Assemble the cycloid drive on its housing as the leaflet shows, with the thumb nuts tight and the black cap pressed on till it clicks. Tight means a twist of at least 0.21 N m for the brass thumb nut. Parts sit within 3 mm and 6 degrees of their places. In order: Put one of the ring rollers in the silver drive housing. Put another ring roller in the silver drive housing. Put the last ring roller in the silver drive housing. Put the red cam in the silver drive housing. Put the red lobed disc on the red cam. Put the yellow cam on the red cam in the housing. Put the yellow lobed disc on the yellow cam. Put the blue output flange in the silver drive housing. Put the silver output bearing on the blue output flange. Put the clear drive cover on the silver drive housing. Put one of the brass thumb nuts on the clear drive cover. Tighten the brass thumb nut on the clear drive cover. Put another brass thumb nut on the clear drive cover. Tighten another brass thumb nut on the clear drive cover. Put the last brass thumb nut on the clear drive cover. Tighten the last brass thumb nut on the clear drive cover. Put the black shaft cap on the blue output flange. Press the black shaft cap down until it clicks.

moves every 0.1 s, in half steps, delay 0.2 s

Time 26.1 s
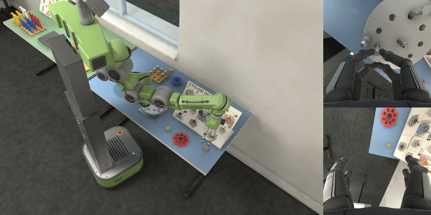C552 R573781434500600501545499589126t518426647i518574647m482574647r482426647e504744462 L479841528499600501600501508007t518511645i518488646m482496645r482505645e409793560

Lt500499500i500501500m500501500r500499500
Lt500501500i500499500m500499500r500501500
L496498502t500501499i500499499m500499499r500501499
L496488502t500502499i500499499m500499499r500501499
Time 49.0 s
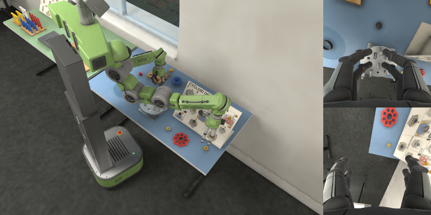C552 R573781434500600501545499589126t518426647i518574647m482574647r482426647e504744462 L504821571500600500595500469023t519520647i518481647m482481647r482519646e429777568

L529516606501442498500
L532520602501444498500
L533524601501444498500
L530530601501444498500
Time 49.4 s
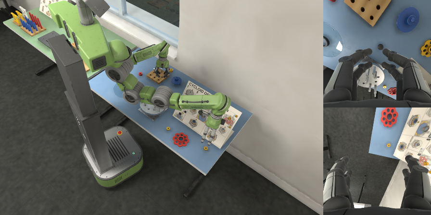C552 R573781434500600501545499589126t518426647i518574647m482574647r482426647e504744462 L511825593499600500599501511023t519520647i518481647m482481647r482519646e436776576

L527536602501444498500
L523544601503448500500
L522548595502456497500
L518558577502470497500
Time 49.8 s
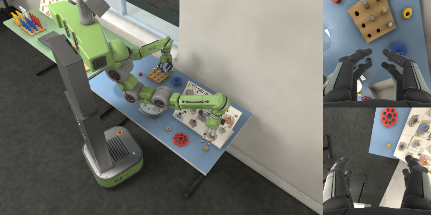C552 R573781434500600501545499589126t518426647i518574647m482574647r482426647e504744461 L517832612498600500590502544023t519520647i518481647m482481647r482519646e445773587

L513566554502484497500
L507558528
L504542508502498497500
L501522498
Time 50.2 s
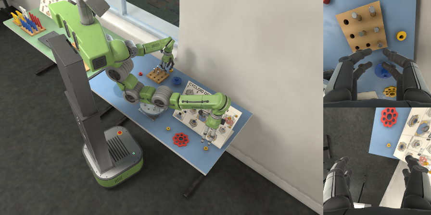C552 R573781434500600501545499589126t518426647i518574647m482574647r482426647e504744461 L521846626498600500582501558023t519520647i518481647m482481647r482520646e450769594

hold
hold
L496500499
L497502500
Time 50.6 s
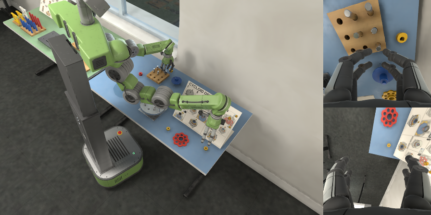C552 R573781433500600501545499589126t518426647i518574647m482574647r482426647e504744461 L521848625499600501582500558023t519520647i518481647m482481647r482520646e451769594

L499512502
L500524503
L499528502
L499522502
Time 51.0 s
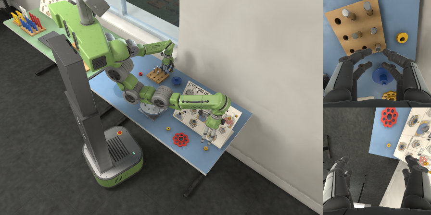C552 R573781434500600501545499589126t518426647i518574647m482574647r482426647e504744461 L521851626499600501582500558023t519520647i518481647m482481647r482520646e452768595

L497514500
L497506500
hold
hold
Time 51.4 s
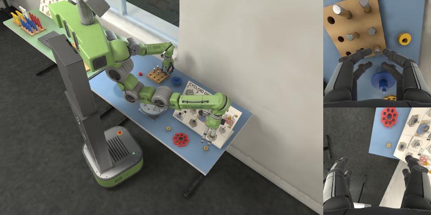C552 R573781434500600501545499589126t518426647i518574647m482574647r482426647e504744461 L522855626499600501582500558023t519520647i518481647m482481647r482520646e454766596

hold
hold
L496496499
hold
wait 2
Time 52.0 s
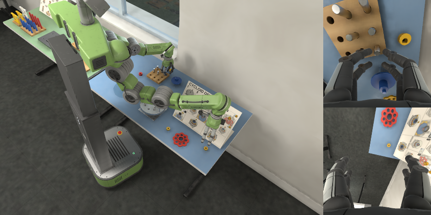C552 R573781434500600501545499589126t518426647i518574647m482574647r482426647e504744461 L522854626499600501582500558023t519520647i518481647m482481647r482520646e454766596

Lt500495500i500505500m500505500r500495500
hold
Lt500495500i500505500m500505500r500495500
Lt500495500i500505500m500505500r500495500
Lt500495500i500505500m500505500r500495500
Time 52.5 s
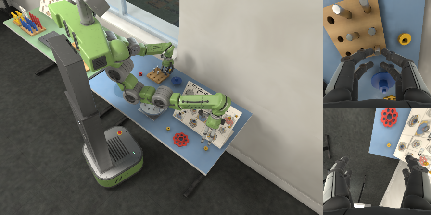C552 R573781434500600501545499589126t518426647i518574647m482574647r482426647e504744461 L522854626499600501582500558013t519514647i518485647m482485647r482515646e454766596

Lt499500500i500501500m500505500r500495500
Lm500506500r500495500
Lt500501499i500500499m500506500r500495500
Lm500505500r500495500
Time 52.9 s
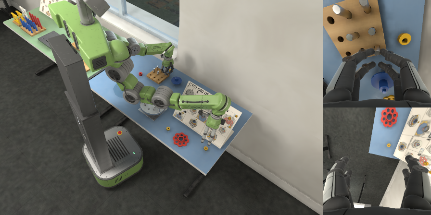C552 R573781434500600501545499589126t518426647i518574647m482574647r482426647e504744461 L522854626499600501582500558012t518514647i518486647m482491647r482509647e454766596

Lt500494498i500509497m500507497r500494497
Lt500484494i500523490m500520489r500481489
Lt500476488i500534481m500531478r500470479
Lt500475486i500535478m500533476r500468477
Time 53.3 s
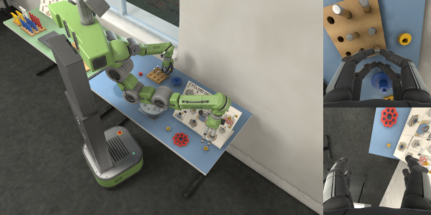C552 R573781434500600501545499589126t518426647i518574647m482574647r482426647e504744461 L522855626499600501582500558009t518513646i518488646m482495646r482506646e454766596

L496490499t500475486m500532477r500468478
L496480499
L495464496r500469479
L495444489500498500500
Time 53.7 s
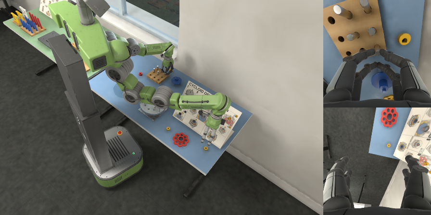C552 R573781434500600501545499589126t518426647i518574647m482574647r482426647e504744461 L522853626499600501582500558007t518512646i518488646m482496645r482505645e453767595

L492430470500488500500
L489424440499474502500
L485428415499460502500
L487436403499450502500
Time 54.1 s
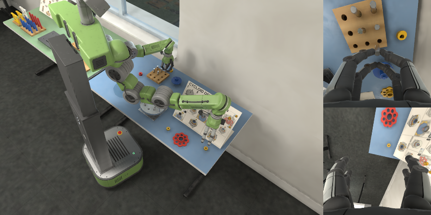C552 R573781434500600501545499589126t518426647i518574647m482574647r482426647e504744461 L521840619500600501576500565007t518512646i518488646m482496645r482505645e447773590

L485444399499446502500
L481448397499444502500
L481452394499444502500
L483456391499444502500
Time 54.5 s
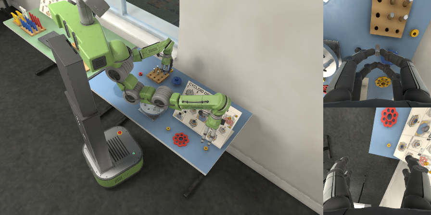C552 R573781433500600501545499589126t518426647i518574647m482574647r482426647e504744461 L518827599500600501546499589007t518512646i518488646m482496645r482505645e442777580

L484460389497444500500
L483464388497442500500
L484468387498442503500
L484474384498444503500
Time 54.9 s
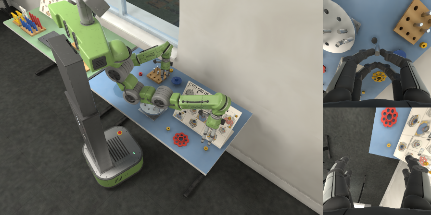C552 R573781434500600501545499589126t518426647i518574647m482574647r482426647e504744462 L515819576500600500507500600007t518512646i518488646m482496645r482505645e439779570

L484482384499444502500
L484486384499444502500
L484494389499448502500
L486504393498454499500
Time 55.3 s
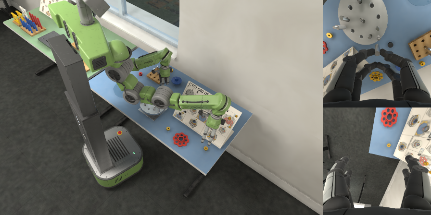C552 R573781434500600501545499589126t518426647i518574647m482574647r482426647e504744462 L512814552499600500466500594007t518512646i518488646m482496645r482505645e438778561

L487522409498466499500
L491542438497482500500
L492562467497492500500
L495574489
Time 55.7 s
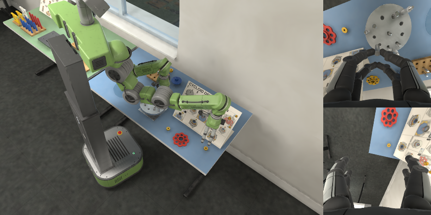C552 R573781433500600501545499589126t518426647i518574647m482574647r482426647e504744462 L509819534499600500443500582007t518512646i518488646m482496645r482505645e439782553

L497570500
L496556502
L496532502
L496514502
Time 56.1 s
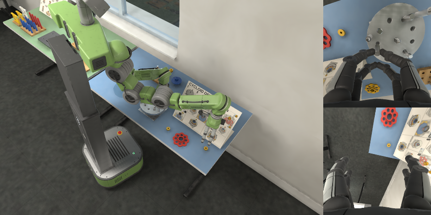C552 R573781434500600501545499589126t518426647i518574647m482574647r482426647e504744462 L509835532499600499442500582007t518512646i518488646m482496645r482505645e436786553

hold
hold
hold
hold
hold
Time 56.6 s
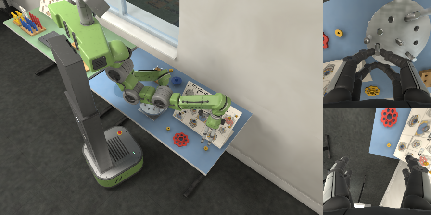C552 R573781434500600501545499589126t518426647i518574647m482574647r482426647e504744462 L509836532499600499442501582007t518512646i518488646m482496645r482505645e435787554

L499498502
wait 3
L497506500
L496512499
L494514501
L496514502
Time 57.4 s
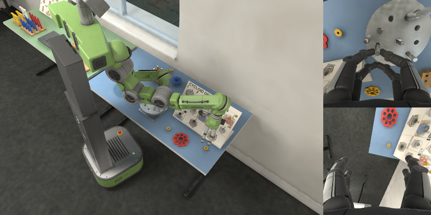C552 R573781434500600501545499589126t518426647i518574647m482574647r482426647e504744462 L509837532499600499442501582007t518512646i518488646m482496645r482505645e435787554

hold
L497502500
hold
hold
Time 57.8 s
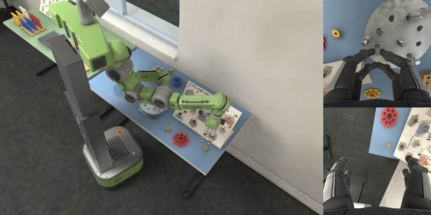C552 R573781434500600501545499589126t518426647i518574647m482574647r482426647e504744462 L509839532499600499442501582007t518512646i518488646m482496645r482505645e435787554

L497504500
L497508500
L497508500
L494504501
L494502501
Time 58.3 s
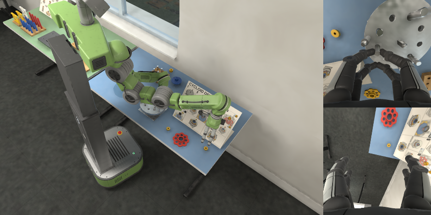C552 R573781434500600501545499589126t518426647i518574647m482574647r482426647e504744462 L509841532499600499442500582007t518512646i518488646m482496645r482505645e434788554

hold
hold
Lt500487494i500519491m500518490r500483491
Lt500500501i500501500m500501500r500499500
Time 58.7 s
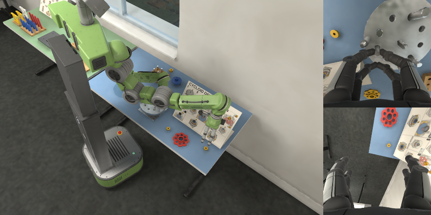C552 R573781434500600501545499589126t518426647i518574647m482574647r482426647e504744462 L508841532499600499442501582009t518512646i518488646m482495646r482506645e434788554

Lt500501500i500499500m500499500r500501500
L496498502t500501500i500499500m500499500r500501500
L496488502t500502499i500499499m500499499r500501499
L497472500t500502499i500498499m500498499r500502499
L499448502t500507500i500494500m500489500r500510500
L500434510t500506501m500489501r500510501
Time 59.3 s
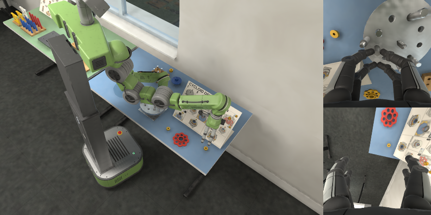C552 R573781434500600501545499589126t518426647i518574647m482574647r482426647e504744462 L508840532499600499442501582013t518515646i518486646m482493646r482508645e434788554

L500440540t500503501i500497501m500491501r500509502
L498458573502502501500
L498478598502506501500t500499500m500498500
L500494609502508501500r500501500
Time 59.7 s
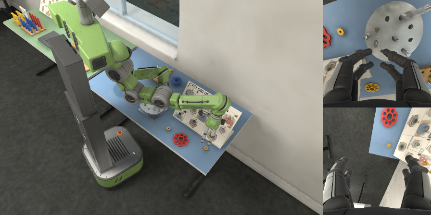C552 R573781433500600501545499589126t518426647i518574647m482574647r482426647e504744462 L509828538500600499443501582023t518520647i518481647m482482646r482518646e435786557

L502506613502508501500
L504510612500508500500
L504512612500508500500
L506512611503508500500
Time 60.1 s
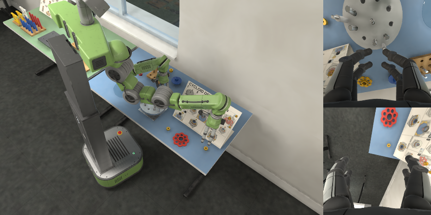C552 R573781434500600501545499589126t518426647i518574647m482574647r482426647e504744462 L509827561499600499447501585023t518519647i518481647m482481646r482519647e435787565

L507510609503508500500
L508506608500508500500
L508504608501508498500
L506502606501508498500
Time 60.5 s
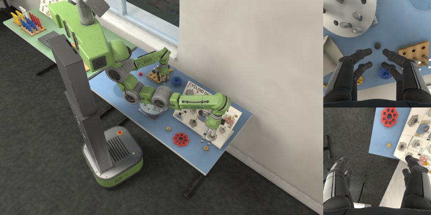C552 R573781434500600501545499589126t518426647i518574647m482574647r482426647e504744462 L512830587499600498453501588023t518519647i518481647m482481646r482519647e437786574

L504504607503510500500
L503504611503510500500
L503506611501508498500
L503508611501508498500
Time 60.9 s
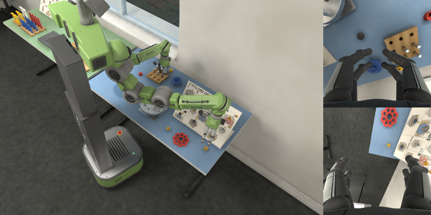C552 R573781434500600501545499589126t518426647i518574647m482574647r482426647e504744461 L513831607499600499459500591022t518519647i518481647m482481646r482519647e441782584

L507516609501508498500
L510528604501506498500
L504546582501504498500
L498558553
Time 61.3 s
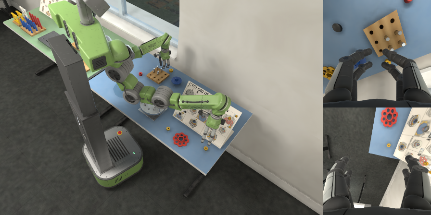C552 R573781434500600501545499589126t518426647i518574647m482574647r482426647e504744461 L515834630499600499464501593022t518519647i518481647m482481646r482519647e446774596

L495556524
L494542505
L495524496
L497508498
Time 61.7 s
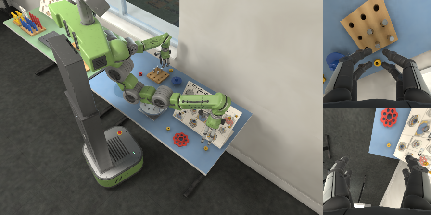C552 R573781434500600501545499589126t518426647i518574647m482574647r482426647e504744461 L515846641499600499465501594022t518519647i518481647m482481646r482519647e448769601

hold
hold
hold
L496512499
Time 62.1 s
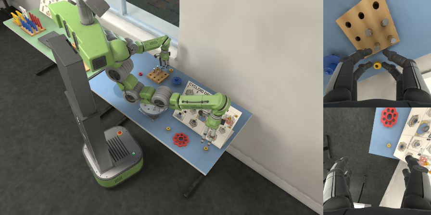C552 R573781434500600501545499589126t518426647i518574647m482574647r482426647e504744461 L515848640499600499465500594022t518519647i518481647m482481646r482519647e448770600

L496524499
L496526499
L497520500
L497512500
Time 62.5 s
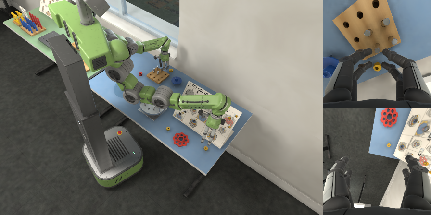C552 R573781434500600501545499589126t518426647i518574647m482574647r482426647e504744461 L515852640499600499465500594022t518519647i518481647m482481646r482519647e449768601

L497506500
L497502498
hold
hold
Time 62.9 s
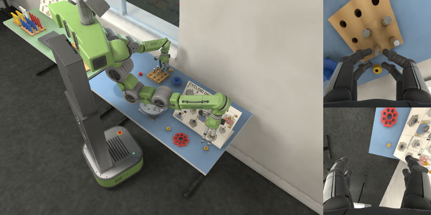C552 R573781434500600501545499589126t518426647i518574647m482574647r482426647e504744461 L515855640499600499465501594022t518519647i518481647m482481646r482519647e450767602

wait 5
Lt500495500i500505500m500505500r500495500
hold
Lt500495500i500505500m500505500r500495500
Lt500495500i500505500m500505500r500495500
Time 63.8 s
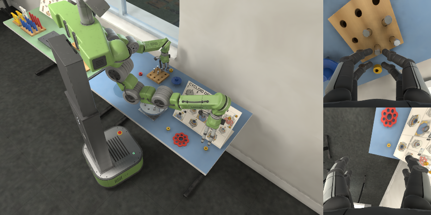C552 R573781434500600501545499589126t518426647i518574647m482574647r482426647e504744461 L515854640499600499465500594014t518515647i518485647m482485646r482515647e450767602

Lt500495500i500505500m500505500r500495500
Lt500500499i500501500m500505500r500495500
L494498498t500501499m500505500r500494500
Lm500505500r500494500
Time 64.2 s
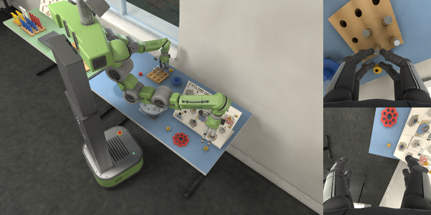C552 R573781434500600501545499589126t518426647i518574647m482574647r482426647e504744461 L515854640499600499465500594012t518514647i518486648m482490647r482510647e450767602

L496498499m500505500r500495500
Lt500490497i500515494m500512494r500488494
Lt500481491i500528485m500524485r500475484
Lt500475486i500536477m500533476r500467475
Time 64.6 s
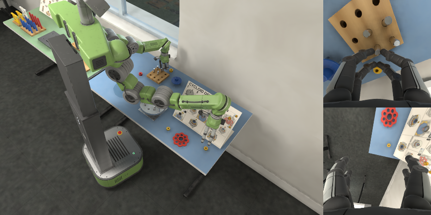C552 R573781434500600501545499589126t518426647i518574647m482574647r482426647e504744461 L515854640499600499465500594010t518513646i518487647m482494647r482506647e450767601

Li500535478m500532478r500468477
L496492499t500476487i500536478
L496482499
L495462494
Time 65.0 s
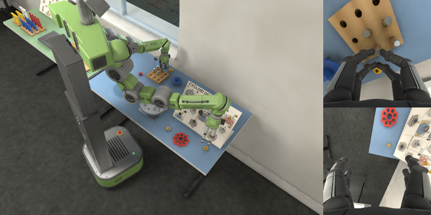C552 R573781434500600501545499589126t518426647i518574647m482574647r482426647e504744461 L515854640499600499465500594007t518512645i518489646m482495645r482504645e450768601

L492440484
L483428463500498500500
L470426436500494500500
L463432416499490502500
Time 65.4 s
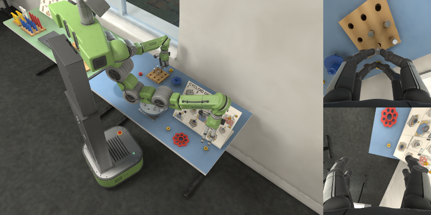C552 R573781434500600501545499589126t518426647i518574647m482574647r482426647e504744461 L513841635500600500464500593007t518512646i518489646m482495645r482504645e445775597

L464438407499490502500
L467444406498488503500
L470448406498488503500
L471454402498488503500
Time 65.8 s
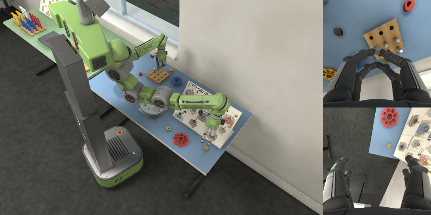C552 R573781433500600501545499589126t518426647i518574647m482574647r482426647e504744461 L506830618501600500458500591007t518512646i518489646m482495645r482504645e436784586

L467462396499488502500
L464468394499488502500
L461472394498488503500
L461474394498486503500
